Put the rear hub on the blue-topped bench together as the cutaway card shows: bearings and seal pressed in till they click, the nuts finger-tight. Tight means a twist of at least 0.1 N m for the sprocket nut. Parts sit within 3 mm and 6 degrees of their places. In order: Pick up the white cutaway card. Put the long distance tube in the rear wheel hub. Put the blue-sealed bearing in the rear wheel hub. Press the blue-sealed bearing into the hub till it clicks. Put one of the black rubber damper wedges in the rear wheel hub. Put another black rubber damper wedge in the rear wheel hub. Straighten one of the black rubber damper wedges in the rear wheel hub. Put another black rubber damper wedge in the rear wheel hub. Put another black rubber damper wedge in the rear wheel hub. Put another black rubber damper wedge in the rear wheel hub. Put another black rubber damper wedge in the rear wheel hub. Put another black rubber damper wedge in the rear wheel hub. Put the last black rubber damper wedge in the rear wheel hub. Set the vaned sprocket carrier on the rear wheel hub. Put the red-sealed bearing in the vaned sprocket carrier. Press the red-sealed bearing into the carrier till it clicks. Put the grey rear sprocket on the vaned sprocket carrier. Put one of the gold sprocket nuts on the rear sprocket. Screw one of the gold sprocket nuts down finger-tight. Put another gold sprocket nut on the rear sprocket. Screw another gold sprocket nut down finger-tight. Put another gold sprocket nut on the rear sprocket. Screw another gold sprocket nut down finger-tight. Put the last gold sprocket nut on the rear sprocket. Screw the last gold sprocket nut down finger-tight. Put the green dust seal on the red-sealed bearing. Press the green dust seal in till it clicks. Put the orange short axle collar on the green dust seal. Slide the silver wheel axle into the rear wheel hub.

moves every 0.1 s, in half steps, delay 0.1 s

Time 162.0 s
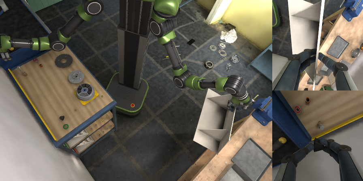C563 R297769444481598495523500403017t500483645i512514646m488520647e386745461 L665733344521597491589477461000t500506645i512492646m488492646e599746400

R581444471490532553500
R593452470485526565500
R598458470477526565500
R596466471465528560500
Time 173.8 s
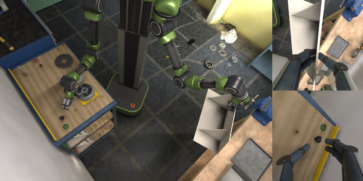C563 R403804365476578443493440421039t500472645i512527646m488527647e441772462 L665734344521597491589477461000t500506645i512492646m488492646e599746400

R478498479534438526500
R477498477539440522500
R475498476543442519500
R474498474547444514500
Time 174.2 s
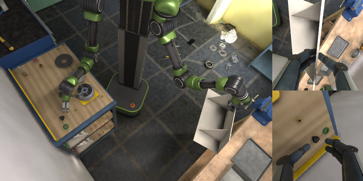C563 R400804362483585451529457415039t500472645i512527646m488527647e439769455 L665734344521597491589477461000t500506645i512492646m488492646e599746400

R471498471552446506500
R470500467558452498500
R467502466558458492500
R468506467549454490500
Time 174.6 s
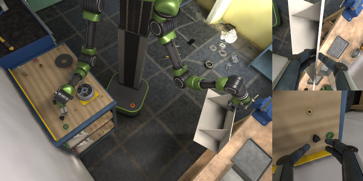C563 R394805356492598480561489422039t500472645i512527646m488527647e433757433 L665734344521597491589477461000t500506645i512492646m488492646e599746400

R470514473535448492500
R476526482519444495500
R485532490508444498500
R493532496502456499500
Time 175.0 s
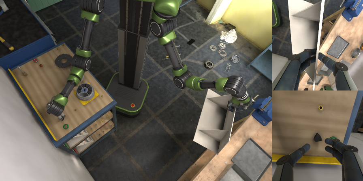C563 R390808351500600500583500444039t500472645i512527646m488527647e430749425 L665734344521597491589477461000t500506645i512492646m488492646e599747400

R498528501500470500500
R501516502500484500500
R499508502
hold
